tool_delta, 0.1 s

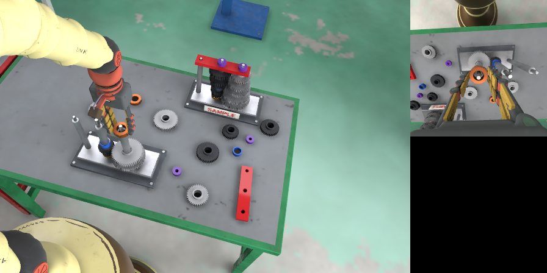R -191 783 513, 0 100 -2, -97 1 25, 47. Base. Camera 1007, 6 85 53, 100 -7 0

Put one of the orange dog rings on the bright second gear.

R500500536500499500491 B500500500
